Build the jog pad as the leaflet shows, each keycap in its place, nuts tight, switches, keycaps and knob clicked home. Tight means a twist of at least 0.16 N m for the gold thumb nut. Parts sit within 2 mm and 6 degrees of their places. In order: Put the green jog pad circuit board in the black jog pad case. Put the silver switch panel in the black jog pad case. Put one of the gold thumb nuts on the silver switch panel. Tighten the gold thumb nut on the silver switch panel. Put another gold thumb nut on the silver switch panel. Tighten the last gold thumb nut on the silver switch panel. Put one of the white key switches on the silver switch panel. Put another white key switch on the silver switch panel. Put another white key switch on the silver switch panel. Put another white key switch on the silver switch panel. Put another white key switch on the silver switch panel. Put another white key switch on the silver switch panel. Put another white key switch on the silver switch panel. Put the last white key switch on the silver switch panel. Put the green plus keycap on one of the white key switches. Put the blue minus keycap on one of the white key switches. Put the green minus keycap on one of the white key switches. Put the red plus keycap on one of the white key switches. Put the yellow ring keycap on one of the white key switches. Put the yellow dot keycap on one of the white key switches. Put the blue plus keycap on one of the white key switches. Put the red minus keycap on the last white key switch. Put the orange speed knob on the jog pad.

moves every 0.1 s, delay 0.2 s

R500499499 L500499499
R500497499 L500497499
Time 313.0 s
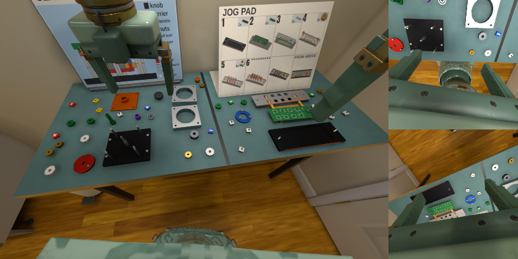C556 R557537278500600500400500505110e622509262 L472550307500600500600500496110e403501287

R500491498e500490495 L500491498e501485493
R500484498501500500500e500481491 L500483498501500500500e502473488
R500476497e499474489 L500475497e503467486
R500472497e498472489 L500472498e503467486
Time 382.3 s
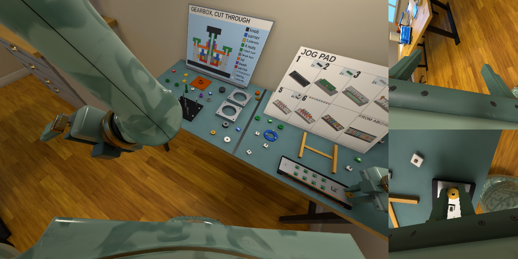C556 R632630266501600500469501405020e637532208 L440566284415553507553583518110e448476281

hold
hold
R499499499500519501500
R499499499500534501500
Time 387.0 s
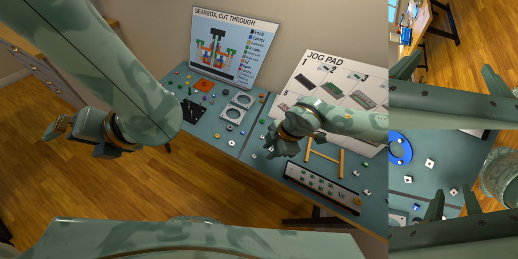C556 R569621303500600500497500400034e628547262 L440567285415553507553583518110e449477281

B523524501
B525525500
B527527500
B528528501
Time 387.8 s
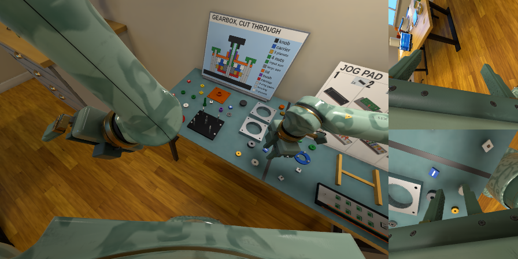C556 R570621303500600500497500400034e629547262 L440567285415553507553583518110e450477280

B529530501
B528528501
B527527501
B525526501
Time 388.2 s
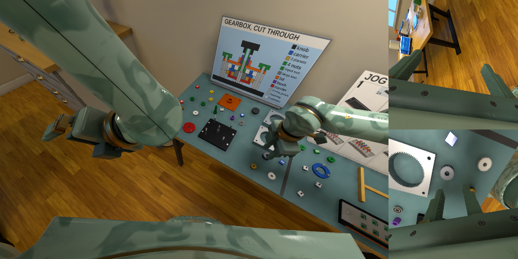C556 R570621303500600500497500400034e629547262 L440567285415553507553583518110e450477280

B524524500
B522522500
B520520501
B517518501
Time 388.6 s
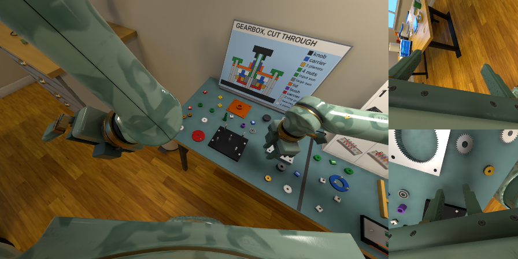C556 R570621303500600500497500400034e629547262 L440567285415553507553583518110e449477280

B514514500
B511511500
B508508501
B506506500
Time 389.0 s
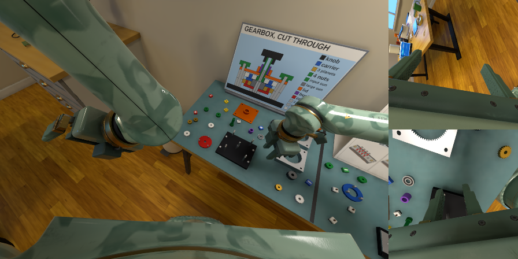C556 R570621303500600500497500400034e628547262 L440567285415553507553583518110e449477281

hold
hold
hold
hold
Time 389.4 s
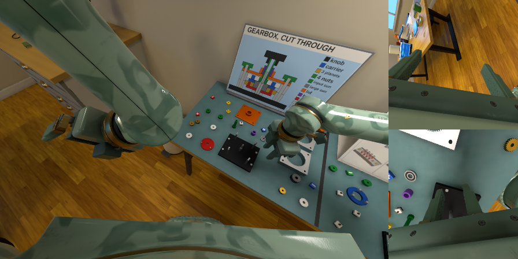C556 R570621303500600500497500400034e628547263 L440567285415553507553583518110e448477281

hold
R496486502500497500500
R491473505500493500500
R477469513500489500500
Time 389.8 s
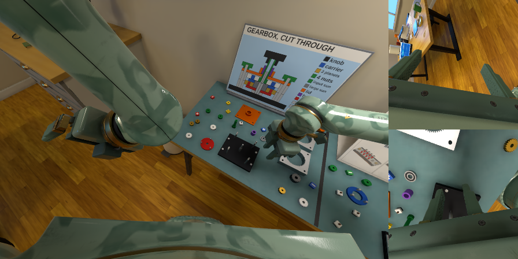C556 R569621303500600500497500400034e628547263 L440567285415553507553583518110e448477282

R464474520500487500500
R455483526500486500500
R452492529500486500500
R451497529500486500500
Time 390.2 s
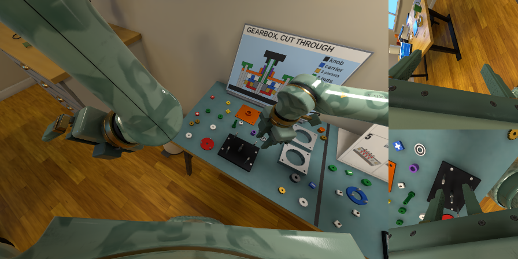C556 R558609310500600500514500401034e622543272 L440567285415553507553583518110e448477282

R450499529501486500500
R450500529501486500500
R450500529501486500500
R450499529501486501500
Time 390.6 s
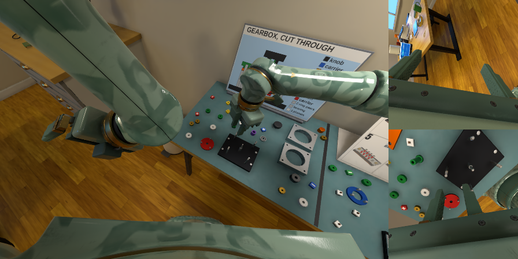C556 R538608322500600499534499406034e605543289 L440567285415553507553583518110e448477282

R451500529501487501500
R451502530501486501500
R451507529501486500500
R455518527501486500500
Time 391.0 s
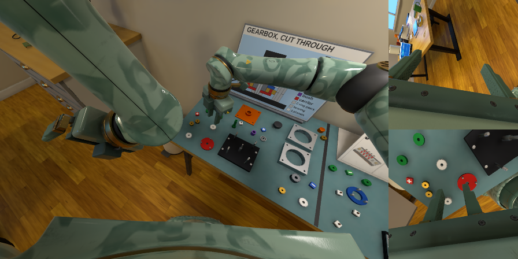C556 R517608334500600499552499414034e583543299 L440567285415553507553583518110e448477282

R463529523502487501500
R477531514502490501500
R490527507501492501500
R498516503501496500500
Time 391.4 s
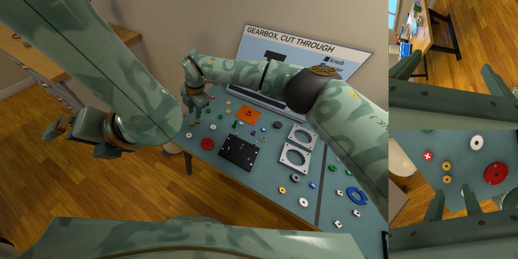C556 R500616344500600499568499426034e559546302 L440567285415553507553583518110e448477282

hold
hold
hold
R500509501
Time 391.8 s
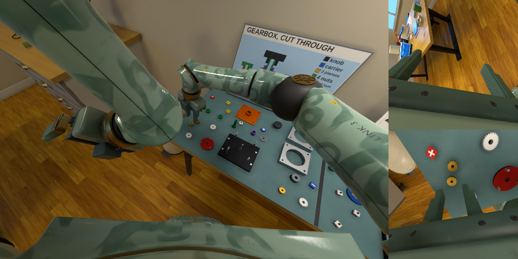C556 R498622346500600500571499430034e553550301 L440567285415553507553583518110e448477282

R499518502501500501500
R499523501
R499521501
R499519500
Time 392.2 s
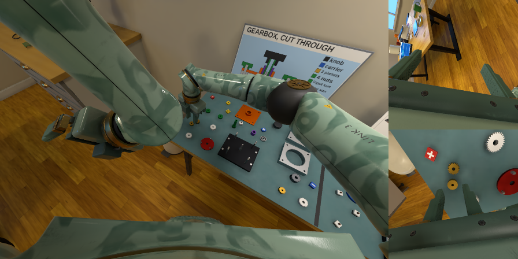C556 R498627346500600500571500430034e552553301 L440567285415553507553583518110e448477282

R500515500
R500509500
hold
hold
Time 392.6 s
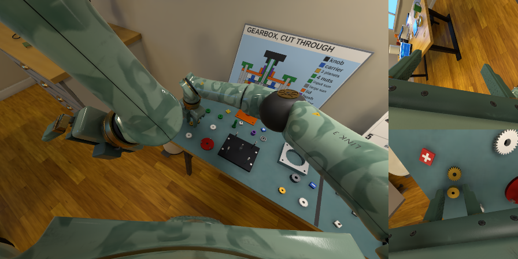C556 R498634346500600500571500430034e549558299 L440567285415553507553583518110e448477282

hold
hold
R500499499500500500466
hold
hold
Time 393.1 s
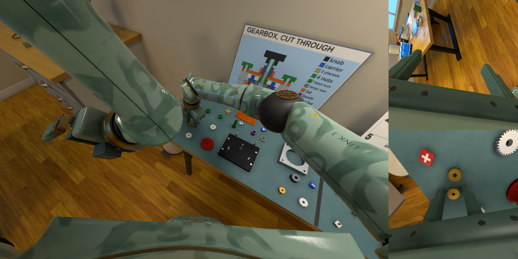C556 R498635346500600500571501430031e549558299 L440567285415553507553583518110e448477282

hold
R500498500
R500489500
R501477499500499500500
R505464496500495500500
R511457493500490500500
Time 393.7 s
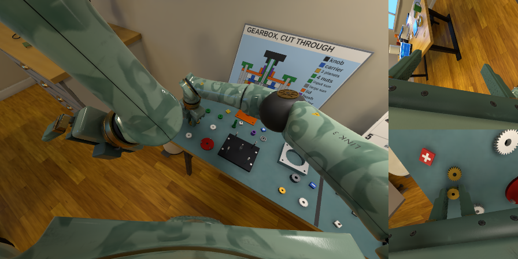C556 R498633346500600501571501430021e549557299 L440567285415553507553583518110e448477282

R522458487500486500500
R533465481499485500500
R542475476499486499500
R547485474499486499500
